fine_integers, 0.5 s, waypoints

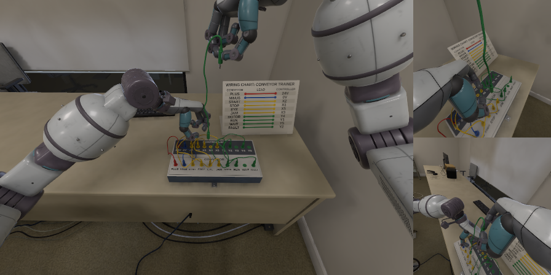R 616 -33 504, -19 29 -94, 77 64 4, 0, tips 23 43 133, 27 68 136, 9 56 78. L 630 22 241, -22 -31 -93, -82 57 0, 12, tips 24 -35 133, 26 -81 136, 8 -54 93. Base. Head 0 45. Camera 225 0 629, 71 0 -71, 0 -100 0
61599,-3332,50378,-11958,-25603,-2676,0,2337,4320,13312,2735,6805,13558,890,5570,7817,63005,2172,24128,12873,-24745,2510,1204,2445,-3517,13324,2598,-8097,13559,809,-5426,9292,0,0,0,-9,7868

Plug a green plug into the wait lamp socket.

61606,-3336,50362,-11957,-25602,-2677,0,2512,5587,12689,2938,5631,12909,891,5573,7808,62201,769,24475,12875,-24744,2510,1166,2447,-3497,13326,2594,-8088,13550,804,-5434,9312,-15,4,-1,-3,7870
